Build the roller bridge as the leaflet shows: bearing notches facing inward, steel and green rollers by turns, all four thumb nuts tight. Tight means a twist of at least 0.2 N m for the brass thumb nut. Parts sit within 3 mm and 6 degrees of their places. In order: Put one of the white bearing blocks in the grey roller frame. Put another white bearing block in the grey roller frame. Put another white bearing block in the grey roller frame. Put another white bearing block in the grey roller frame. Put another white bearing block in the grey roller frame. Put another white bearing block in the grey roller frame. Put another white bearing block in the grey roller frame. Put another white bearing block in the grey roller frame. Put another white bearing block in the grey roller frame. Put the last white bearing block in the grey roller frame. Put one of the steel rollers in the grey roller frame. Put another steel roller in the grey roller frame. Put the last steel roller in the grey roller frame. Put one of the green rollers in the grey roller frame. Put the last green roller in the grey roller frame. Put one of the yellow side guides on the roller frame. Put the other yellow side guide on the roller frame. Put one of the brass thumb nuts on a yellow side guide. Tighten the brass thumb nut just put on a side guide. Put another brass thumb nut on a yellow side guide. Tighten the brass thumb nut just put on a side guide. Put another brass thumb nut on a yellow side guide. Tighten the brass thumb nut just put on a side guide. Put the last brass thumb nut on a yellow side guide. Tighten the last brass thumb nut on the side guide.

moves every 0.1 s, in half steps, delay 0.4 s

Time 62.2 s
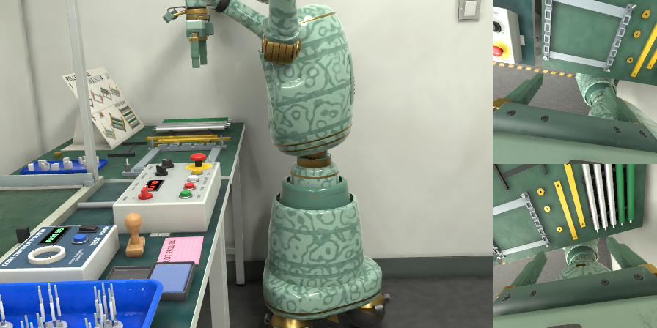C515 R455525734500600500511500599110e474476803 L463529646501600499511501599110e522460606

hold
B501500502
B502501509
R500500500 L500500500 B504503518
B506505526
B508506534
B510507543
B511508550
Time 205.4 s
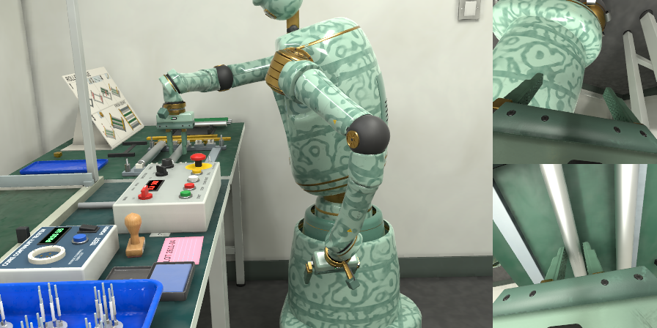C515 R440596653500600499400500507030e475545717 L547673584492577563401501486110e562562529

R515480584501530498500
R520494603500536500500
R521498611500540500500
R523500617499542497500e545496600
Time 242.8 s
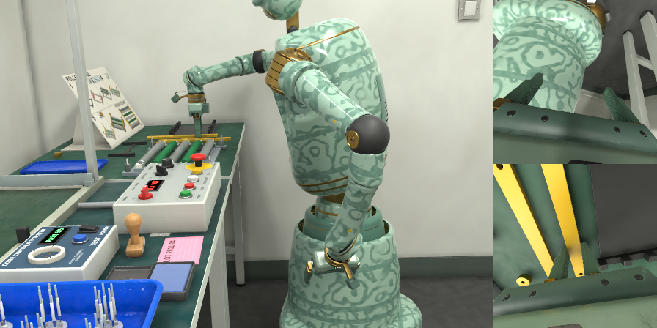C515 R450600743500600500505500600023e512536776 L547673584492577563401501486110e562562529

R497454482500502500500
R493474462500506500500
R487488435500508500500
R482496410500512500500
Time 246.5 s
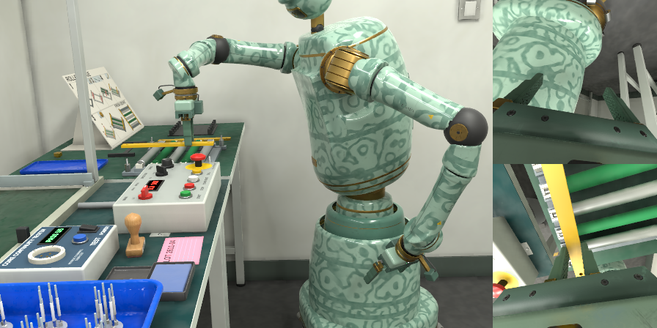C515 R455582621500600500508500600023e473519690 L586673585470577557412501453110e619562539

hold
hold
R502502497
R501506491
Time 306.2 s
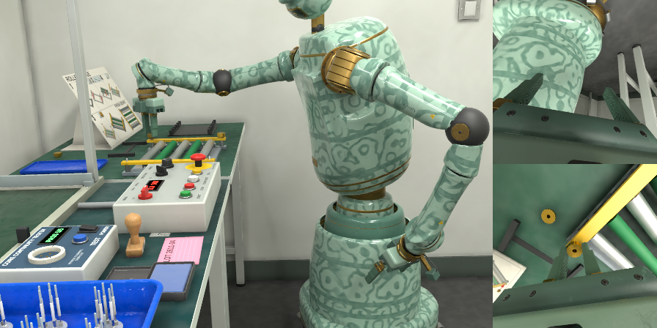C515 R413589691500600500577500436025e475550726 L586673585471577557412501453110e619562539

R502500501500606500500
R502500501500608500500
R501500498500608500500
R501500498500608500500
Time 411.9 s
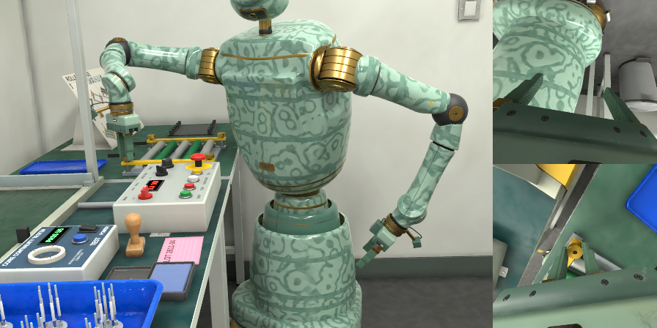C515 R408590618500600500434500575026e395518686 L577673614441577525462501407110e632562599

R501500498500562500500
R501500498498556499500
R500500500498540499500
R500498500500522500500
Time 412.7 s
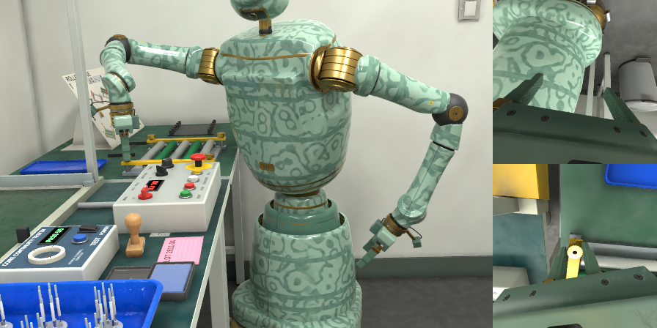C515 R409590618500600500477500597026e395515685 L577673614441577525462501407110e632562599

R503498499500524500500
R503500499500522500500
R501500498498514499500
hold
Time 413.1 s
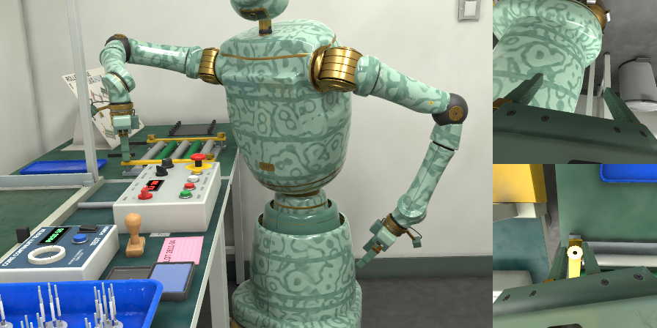C515 R409590618500600500483500599025e395515685 L577673614441577525462501407110e632562599

hold
R501500498499502502515
R501500498499502502509
R500498500500502500500
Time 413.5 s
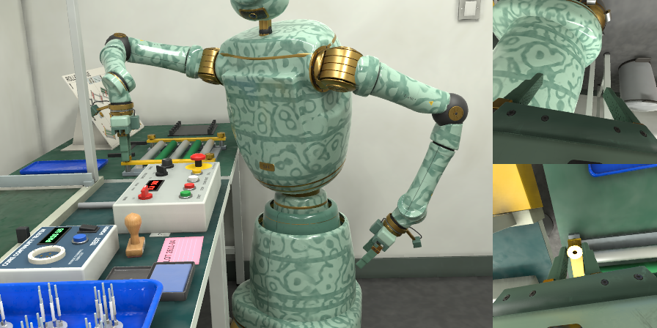C515 R409590618500600500497500600025e395514685 L577673614441577525462501407110e632562599

R500498500
R500490500
R502474501
R505456503500500500525
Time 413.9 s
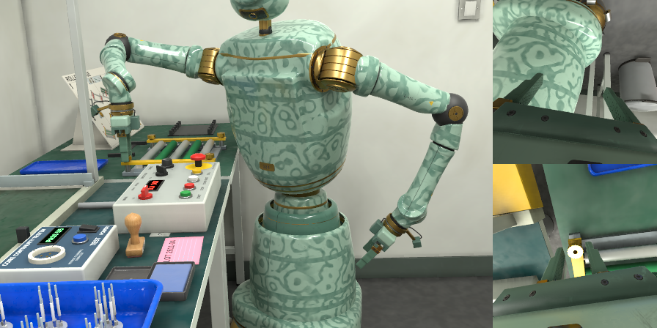C515 R409590617500600500497500600034e395514685 L577673614441577525462501407110e632562599

R509442501
R517434499
R527434498
R532438499
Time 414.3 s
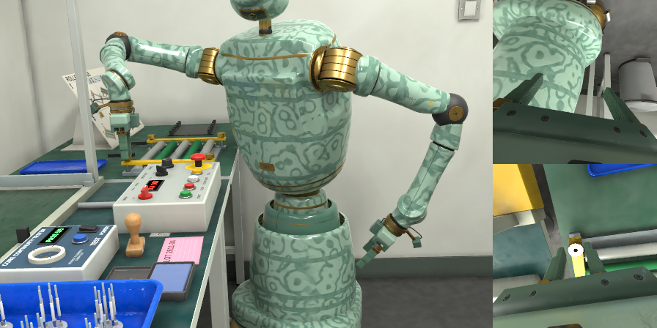C515 R409588617500600500498500600034e396513685 L577673614441577525462501407110e632562599

R531440496
R525450497
R517466499
R510482499
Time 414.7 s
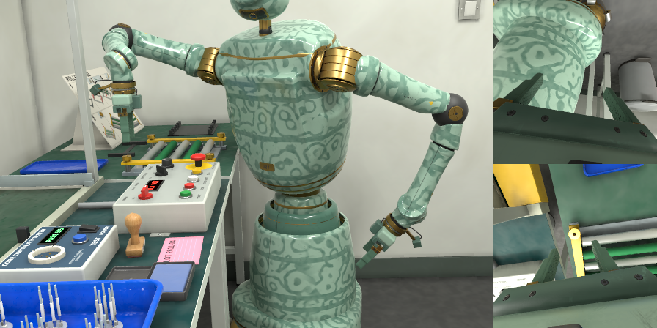C515 R413574617500600500498500600059e398506687 L577673614441577525462501407110e632562599

R504494500
hold
hold
hold
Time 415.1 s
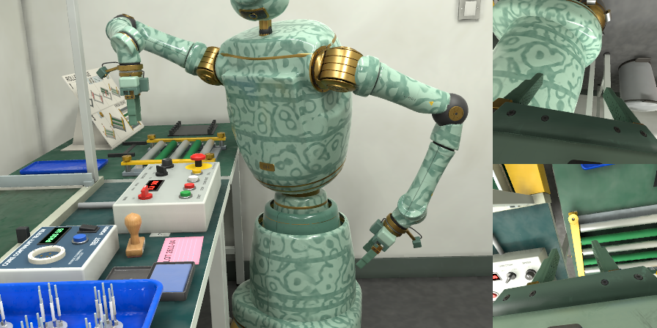C515 R418563617500600500498500600059e401499686 L577673614441577525462501407110e632562599

hold
hold
hold
hold
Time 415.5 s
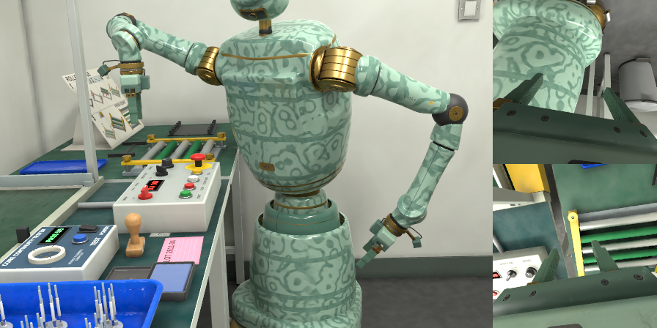C515 R419563617500600500498500600059e401499686 L577673614441577525462501407110e632562599

hold
hold
hold
hold
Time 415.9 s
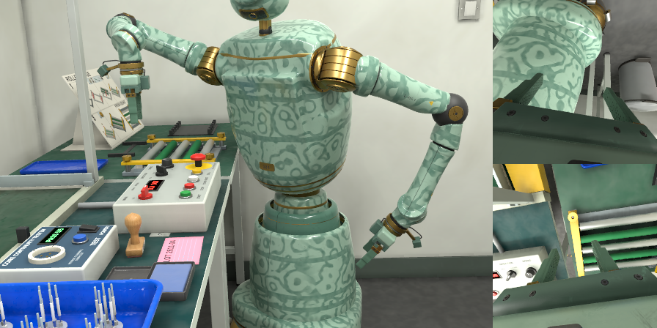C515 R419563617500600500498500600059e401499686 L577673614441577525462501407110e632562599

done
